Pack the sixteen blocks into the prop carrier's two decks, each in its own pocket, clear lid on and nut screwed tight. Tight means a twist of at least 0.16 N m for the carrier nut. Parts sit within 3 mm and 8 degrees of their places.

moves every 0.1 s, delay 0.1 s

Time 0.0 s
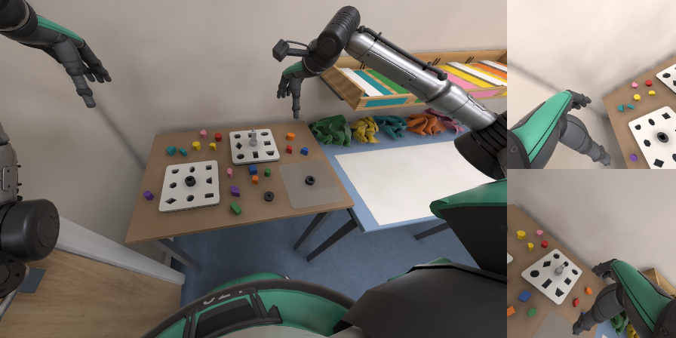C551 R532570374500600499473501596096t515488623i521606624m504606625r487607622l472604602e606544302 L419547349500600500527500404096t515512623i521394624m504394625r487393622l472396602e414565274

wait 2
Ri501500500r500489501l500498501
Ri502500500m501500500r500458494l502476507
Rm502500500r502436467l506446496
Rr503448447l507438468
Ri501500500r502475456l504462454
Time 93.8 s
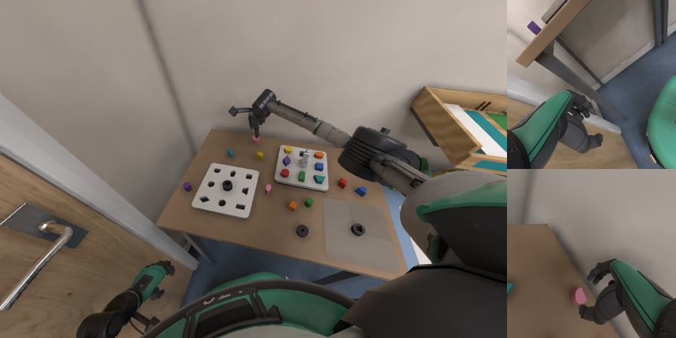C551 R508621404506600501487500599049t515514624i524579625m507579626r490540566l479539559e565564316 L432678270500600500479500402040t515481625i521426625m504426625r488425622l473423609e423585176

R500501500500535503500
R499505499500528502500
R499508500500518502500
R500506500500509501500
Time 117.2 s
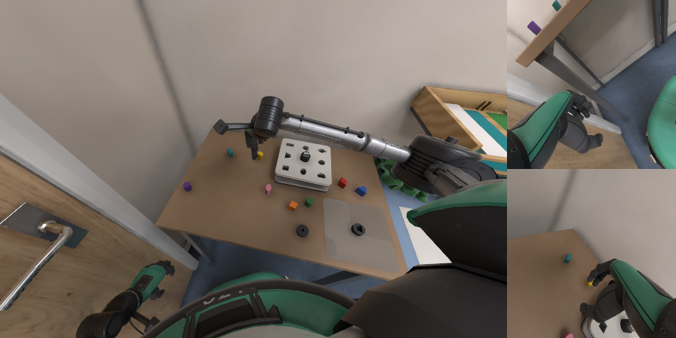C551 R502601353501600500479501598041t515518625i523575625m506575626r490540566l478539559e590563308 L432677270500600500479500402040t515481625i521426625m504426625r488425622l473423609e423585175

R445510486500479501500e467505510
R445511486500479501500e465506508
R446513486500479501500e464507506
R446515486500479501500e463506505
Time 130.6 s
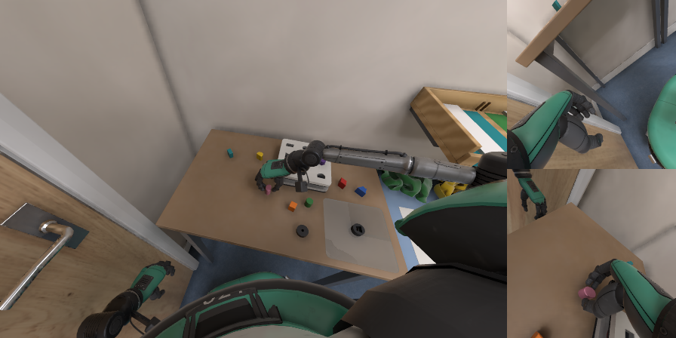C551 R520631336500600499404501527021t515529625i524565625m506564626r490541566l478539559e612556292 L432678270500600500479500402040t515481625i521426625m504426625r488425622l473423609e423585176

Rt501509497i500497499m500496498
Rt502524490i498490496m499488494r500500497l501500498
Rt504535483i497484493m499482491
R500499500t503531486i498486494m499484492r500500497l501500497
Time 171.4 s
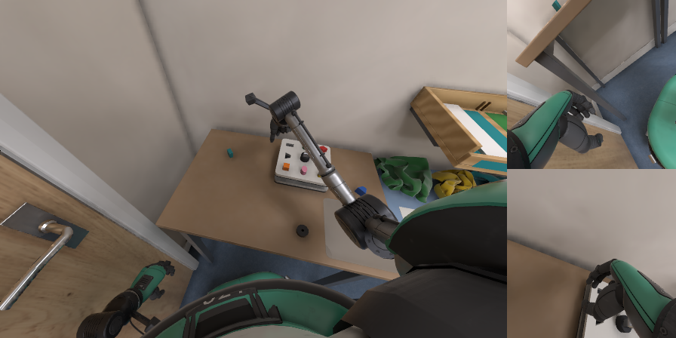C551 R523608381487599506545501589030t515524624i523570625m506569625r491540566l479539559e568592291 L432678270500600500479500402040t515481625i521426625m504426625r488425622l473423609e423585176

R443504502503524504500e458484521
R444507503503524503500e457480519
R446510503503524503500e448478512
R447517502504523503500e447475508
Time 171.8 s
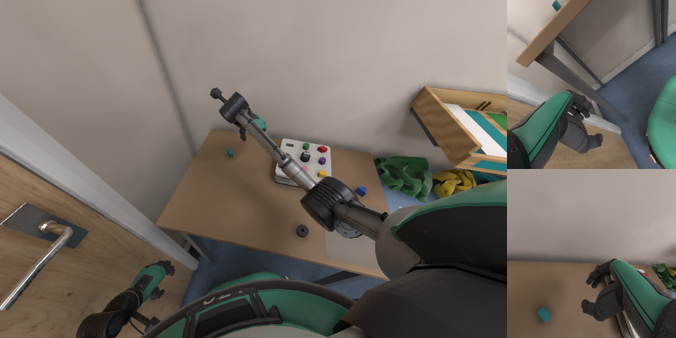C551 R498610382486598515574500567030t515524624i523570625m506569625r491540566l479539559e548587299 L432678270500600500479500402040t515481625i521426625m504426625r488425622l473423609e423585176

R452523500504520503500e454470509
R469527500503514502500e471475508
R486525501501507501500e486484506
R497517501500503501500e496493504
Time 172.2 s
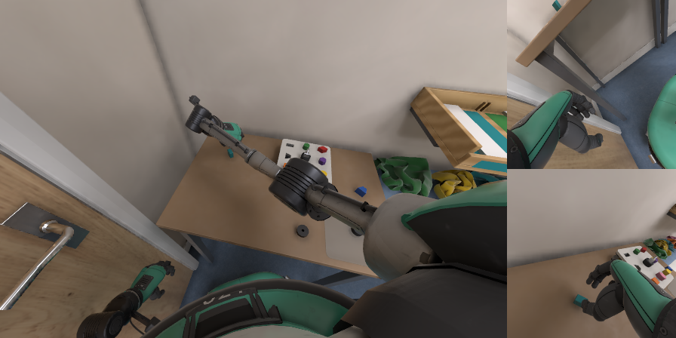C551 R481620383489597523589499546030t515524624i523570625m506569625r491540566l479539559e529575303 L433678270500600500479500402040t515481625i521426625m504426625r488425622l473423609e423585176

R500506500e501497503
hold
hold
hold
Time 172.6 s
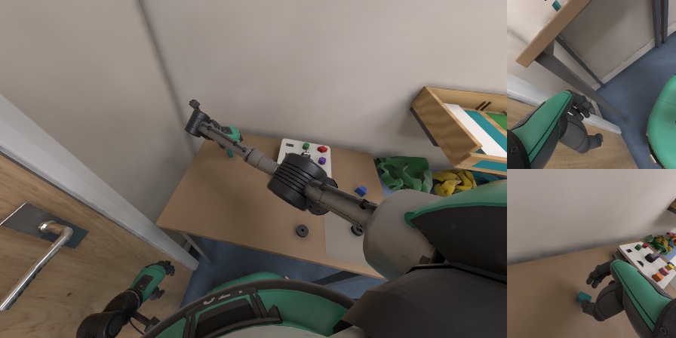C551 R480622383489597524590500544030t515524624i523570625m506569625r491540566l479539559e527573304 L432678270500600500479500402040t515481625i521426625m504426625r488425622l473423609e423585176

hold
hold
R501505499
R501511498500499500500e503502500
R501514498e504500502
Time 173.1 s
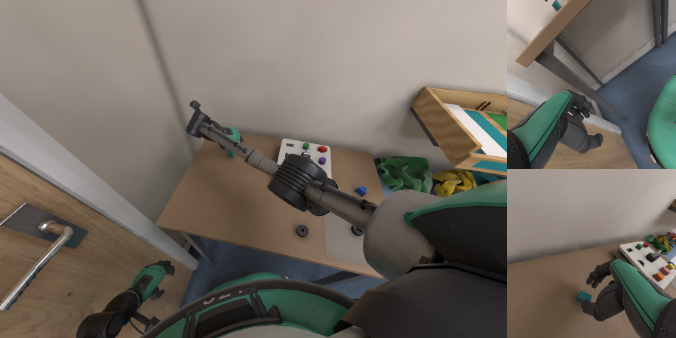C551 R481624383489597523589500545030t515524624i523570625m506569625r491540566l479539559e527573304 L432678270500600500479500402040t515481625i521426625m504426625r488425622l473423609e423585176

R501514499e502498502
R500512500e500498502
R500509500e500498502
R500505500e500498502
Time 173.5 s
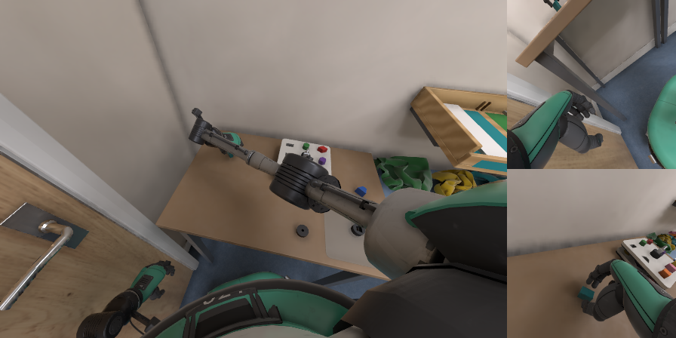C551 R481630382489597523589500545030t515524624i523570625m506569625r491540566l479539559e528573304 L432678270500600500479500402040t515481625i521426625m504426625r488425622l473423609e423585176

Re501497501
hold
hold
hold
Rt500504501i501495500m500494500
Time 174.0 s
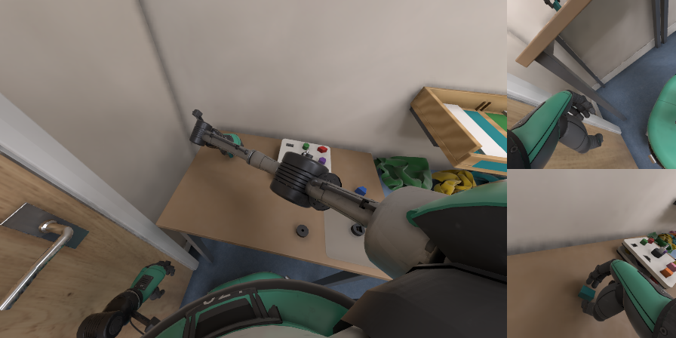C551 R481631383488597523589500545030t515524624i523570625m506569625r491540566l479539559e528572305 L432678270500600500479500402040t515481625i521426625m504426625r488425622l473423609e423585176

R500500500500501500500t500510501i501489500m500489500
Rt501505499i500497499m500497499e501497503
R500499500500499500500t502520494i498490497m499490496r499500498l500500498
Rt500504500i500497500m500497500r499500500l500500501
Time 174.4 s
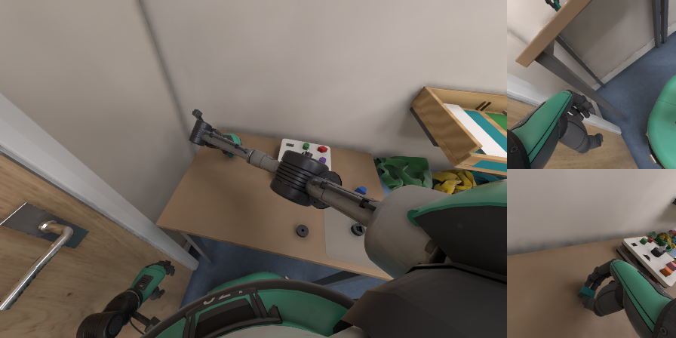C551 R481631382489597524589500545015t515532624i524562625m506562625r491540566l479539559e528571305 L432678270500600500479500402040t515481625i521426625m504426625r488425622l473423609e423585176

Rt501510497i499494499m500494498l500500499
Rt503525489i498487495m499487494r500501498l500500498
R501495500t505540477i497481491m499481489r500500497l501500497e504496504
R504482500500499500500t505538479e516495510
